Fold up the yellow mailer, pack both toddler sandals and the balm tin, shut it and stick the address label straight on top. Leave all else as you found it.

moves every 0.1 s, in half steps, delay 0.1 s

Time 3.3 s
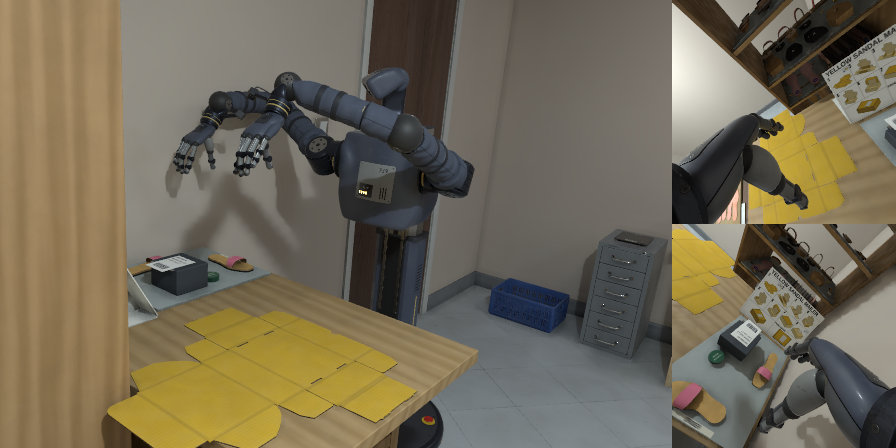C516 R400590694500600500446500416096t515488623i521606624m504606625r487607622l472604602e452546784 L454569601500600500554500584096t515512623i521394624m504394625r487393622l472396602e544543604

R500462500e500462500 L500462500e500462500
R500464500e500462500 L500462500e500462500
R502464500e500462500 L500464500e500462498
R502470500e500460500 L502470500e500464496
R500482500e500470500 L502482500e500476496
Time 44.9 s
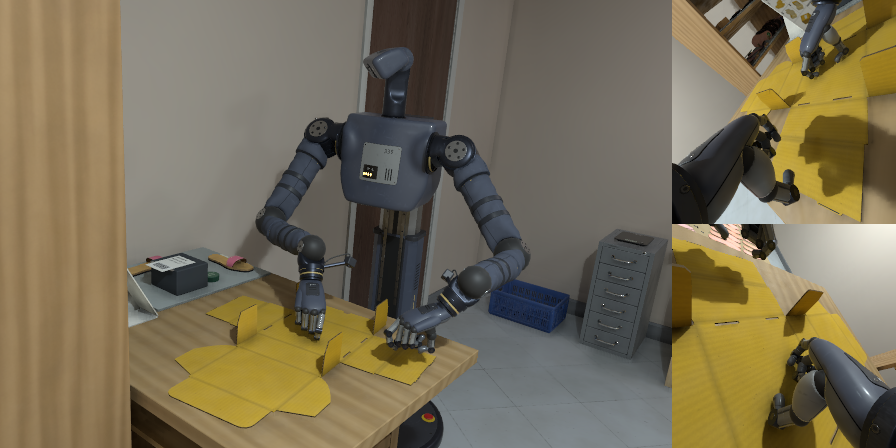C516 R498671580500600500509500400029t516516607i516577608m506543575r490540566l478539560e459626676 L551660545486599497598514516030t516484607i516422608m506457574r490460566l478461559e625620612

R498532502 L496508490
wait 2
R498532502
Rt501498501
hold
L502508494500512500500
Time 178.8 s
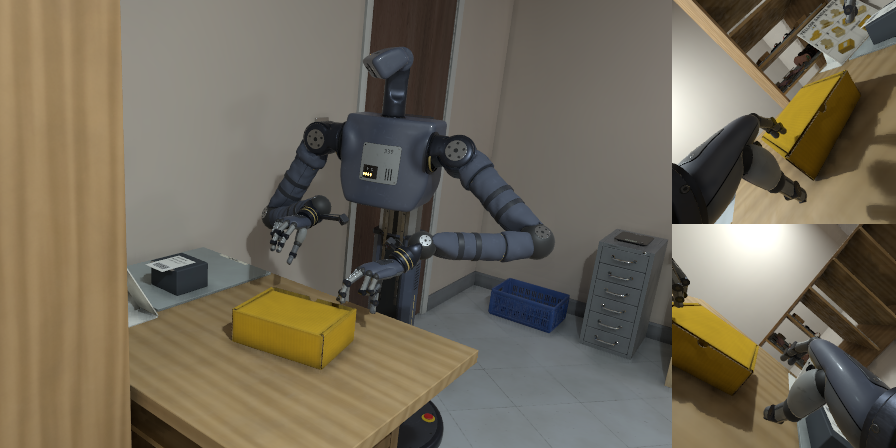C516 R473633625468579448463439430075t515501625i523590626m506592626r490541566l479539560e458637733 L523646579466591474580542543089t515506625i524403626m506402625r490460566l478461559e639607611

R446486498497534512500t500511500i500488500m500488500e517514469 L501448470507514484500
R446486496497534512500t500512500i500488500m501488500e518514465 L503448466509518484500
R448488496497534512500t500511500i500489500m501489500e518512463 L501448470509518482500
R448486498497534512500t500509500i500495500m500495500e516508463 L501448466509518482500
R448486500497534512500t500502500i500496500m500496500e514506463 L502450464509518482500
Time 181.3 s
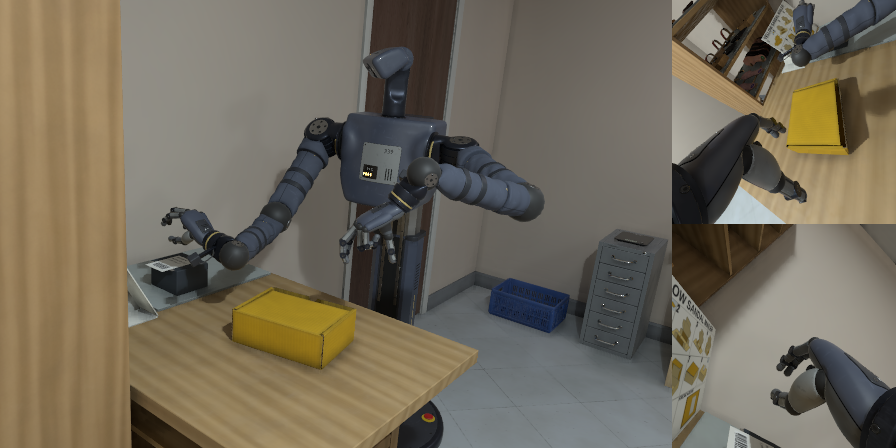C516 R398619618425540553467408522027t515526624i524568625m507568625r490540566l478539560e463616662 L525608556503600501600497507090t515506625i524401626m506401625r490460566l478461559e618577587

hold
hold
hold
R500504500 L500502500
R500512500e498512500 L500510500e500508500
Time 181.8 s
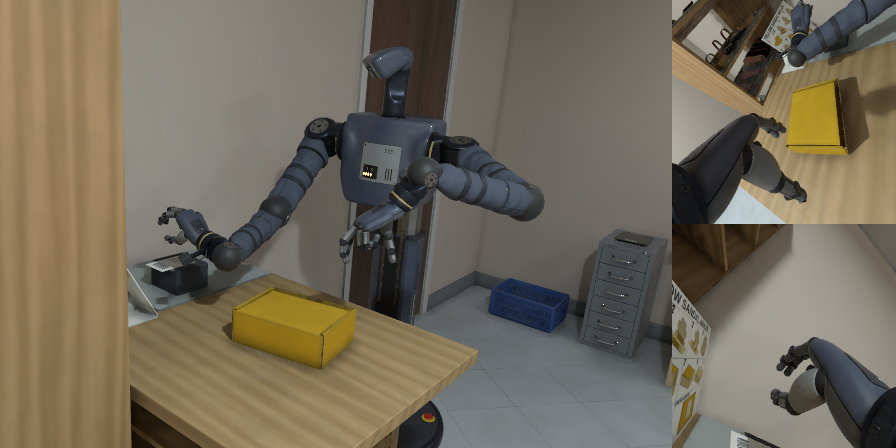C516 R396619618428539557470408524027t515526624i524568625m507568625r490540566l478539560e463614660 L525608556503600501600497507090t515506625i524401626m506401625r490460566l478461559e618577587

R500524500e498526500 L500524500e500524500
R500536500e498536500 L500538500e500538500
R500548498e500538498 L500548500e500544500
R500552500e502540496 L500550500e500544500
R500544500e502540498 L500544500e500542500
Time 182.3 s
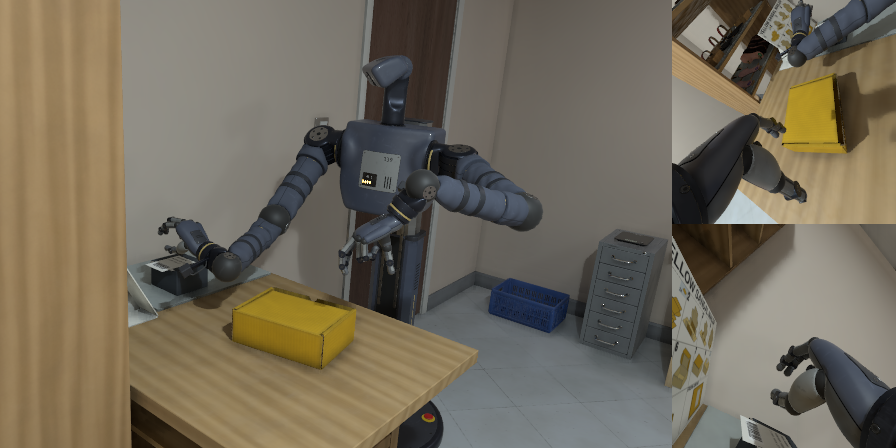C516 R396628618428539557470408524027t515526624i524568625m507568625r490540566l478539560e463621660 L525616556503600501600497507090t515506625i524401626m506401625r490460566l478461559e618585587

R500538500e500540500 L500538500e500540500
R500538500e500540500 L500540500e500540500
R500538500e500540500 L500540500e500540500
R500540500e500540500 L500540500e500540500
R500540500e500540500 L502540500e500540500
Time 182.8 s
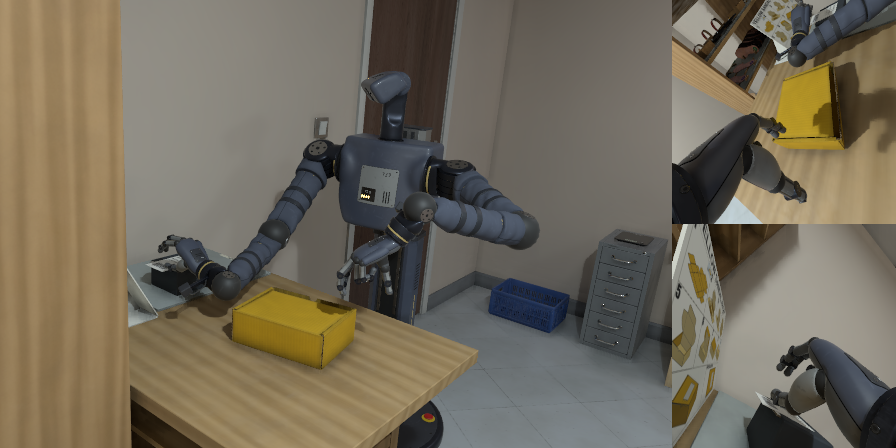C516 R396638618428539557470408524027t515526624i524568625m507568625r490540566l478539560e463632660 L525627556503600501600497507090t515506625i524401626m506401625r490460566l478461559e618596587

R500540500e500542500 L502540502e500540500
R500534500e498544502 L500534502e498538498
R500522500e496538504 L500522500e496530498
hold
hold
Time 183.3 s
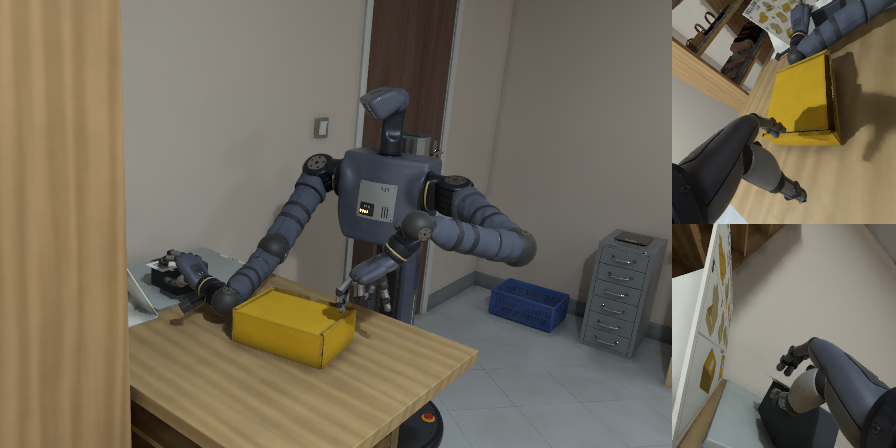C516 R396649617428539557469408524027t515526624i524568625m507568625r490540566l478539560e463643660 L525638556503600501600497507090t515506625i524401626m506401625r490460566l478461559e618607587

hold
hold
hold
R494502510 Lt500497500i500504500m500505500
R485500521
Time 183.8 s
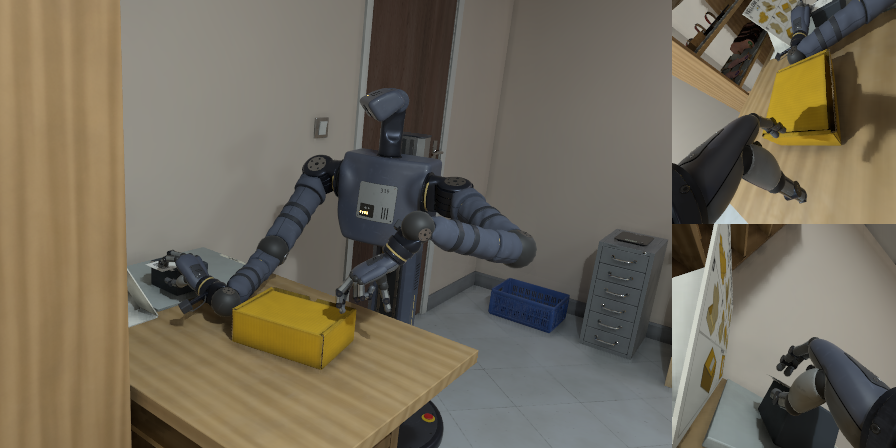C516 R396649618428539557470408524027t515526624i524568625m507568625r490540566l478539560e463644660 L525638556503600501600497507090t515506625i524401626m506401625r490460566l478461559e618607587

R483500523 Lm500505500
R487500519 Lt500498499i500503499m500505500
R489500516 Lt500497499i500503499m500505500
R491500514 Lt500497500i500504500m500505500
L500500500t500495500i500506500m500505500
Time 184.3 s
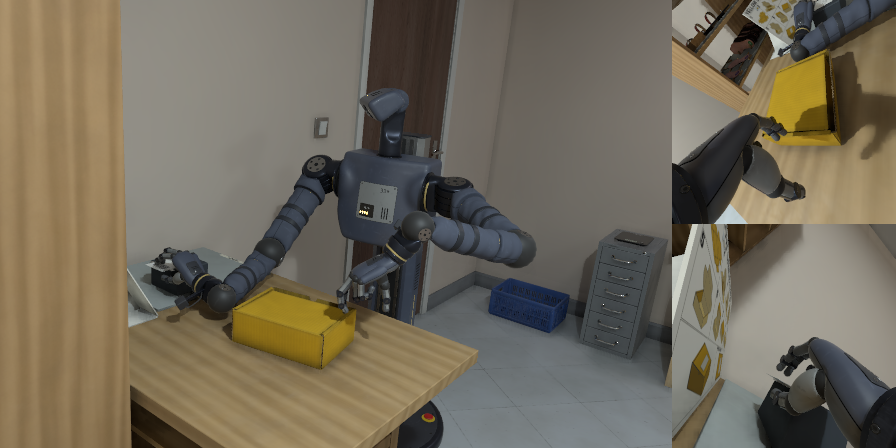C516 R392649622428539557469408524027t515526624i524568625m507568625r490540566l478539560e460647665 L525638556503600501600497507080t515502625i524407625m506408625r490460566l478461559e618607587

R498500504 Lt500494500i500507500m500505500
Li500505500m500505500
Lt499496500i500506500m500505500
Lt499495500i500506500m500505500
Lt500495500m500505500
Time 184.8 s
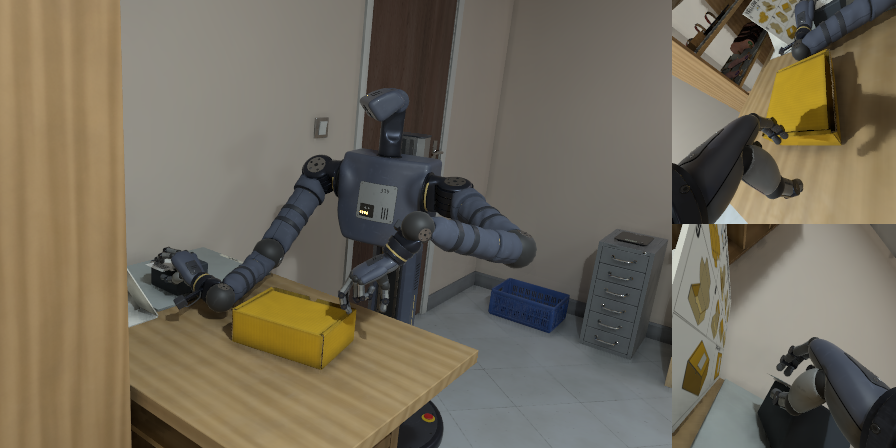C516 R391649624428539557469408524027t515526624i524568625m507568625r490540566l478539560e459648667 L525638556503600501600497507063t515494624i524415625m506416625r490460566l478461559e618607587

Lt500495500i500505500m500505500
Lt500495500i500505500m500505500
Lt500495500i500505500m500505500
Lt500496500i500505500m500505500
Lt500496500i500505500m500505500
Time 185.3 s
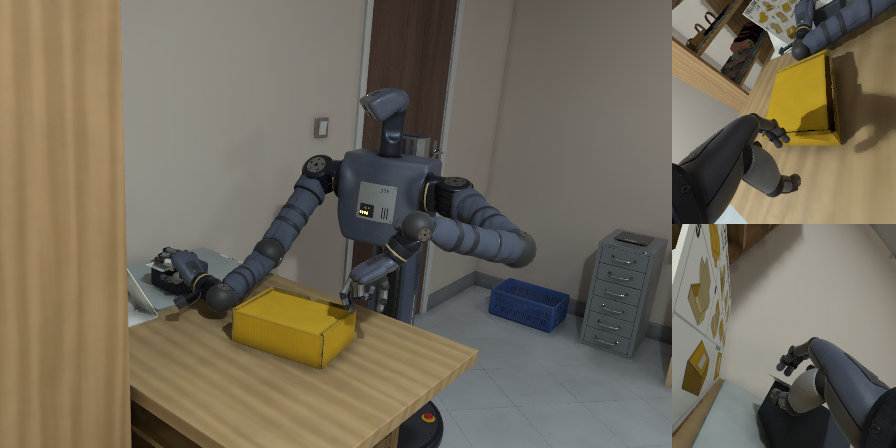C516 R391649624428539557470408524027t515526624i524568625m507568625r490540566l478539560e459648666 L525638556503600501600497507048t515487624i524424625m506424625r490460566l478461559e618607587

Lt500496500i500504500m500505500
Lt500495500i500504500m500505500
Lt500495500i500504500m500505500
Lt500495500i500504500m500505500
Lt500495500i500504500m500505500
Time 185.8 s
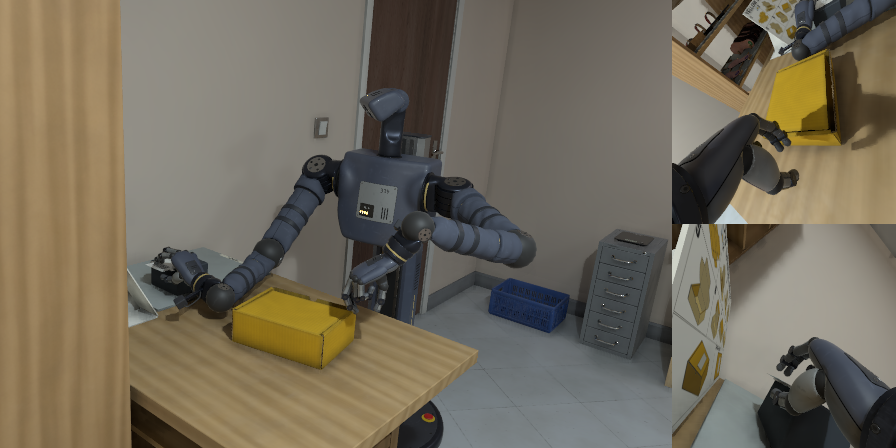C516 R391649624428539557470408524027t515526624i524568625m507568625r490540566l478539560e459648666 L525638556503600501600497507034t515480624i524431625m506432625r490460566l478461559e618607587

Lt500495500i500504500m500505500
Lt500495500i500504500m500505500
Lt500495500i500504500m500505500
Lt500495500i500504500m500505500
Lt500495500i500505500m500505500
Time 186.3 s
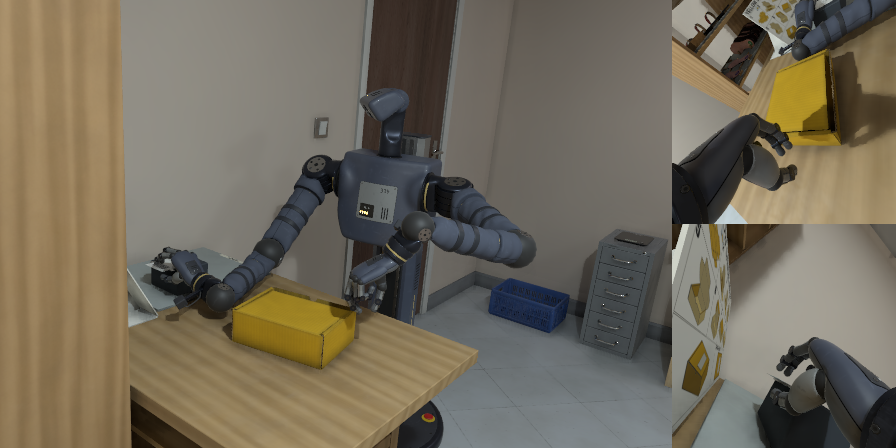C516 R391649624428539557470408524027t515526624i524568625m507568625r490540566l478539560e459648666 L525638556503600501600497507020t515473625i524437625m506440625r490460566l478461559e618607587

Lt500495500i500505500m500505500
Lt500495500i500505500m500505500
Lt500495500i500505500m500505500
Lt500495500i500505500
Lt500495500i500505500
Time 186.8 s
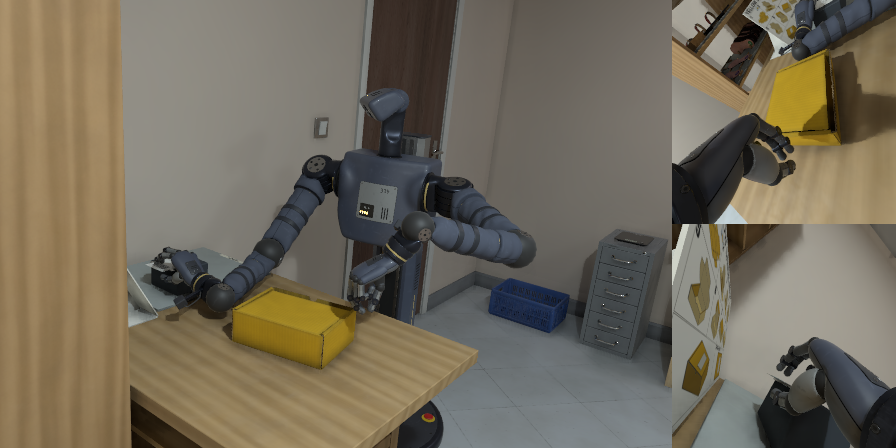C516 R391649624428539557470408524027t515526624i524568625m507568625r490540566l478539560e459648666 L525638556503600501600497507005t515466625i524444625m506447626r490460566l478461559e618607587

Rt500505500i500495500m500495500 Lt500495500i500504500
R502500502 Lt500495500
R504500504t500505500i500495500m500495500 Lt500497499m500502499
Rt500504500i500495500m500495500 Lt500491497i499505498m500505498r500499498l501500499
Rt500504500i500495500m500495500 Lt501484493i498509496m499508495r500500497l501500497
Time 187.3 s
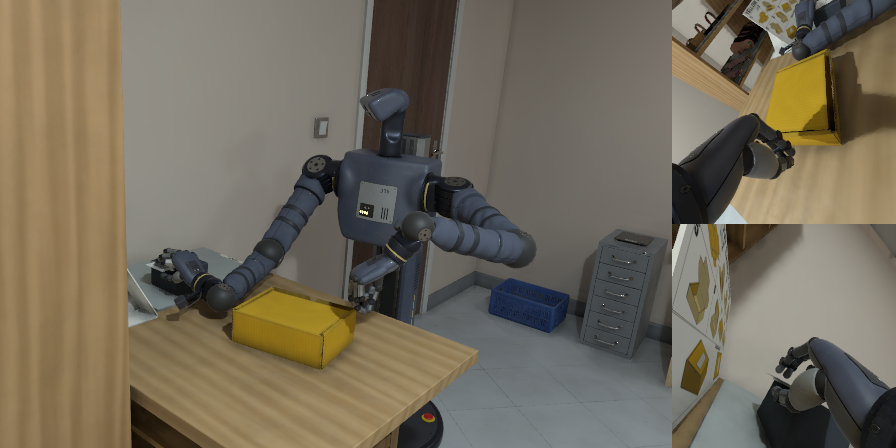C516 R391649624428539557469408524018t515530624i524564625m507563625r490540566l478539560e459649667 L525638556503600501600497507000t515460625i524449626m506449626r490460566l478461559e618607587

Rt500504500i500494500m500495500 Lt502478490i497511495m499510494r500500497
Rt500504500i500494500m500495500 Lr500500497l501500497
Rt500504500i500494500m500495500 Lr500500497l500500498
Rt499504500i500494500m500495500 Lr500500497l500500498
Rt499505500i500499500m499500500 Lr500500497l500500498
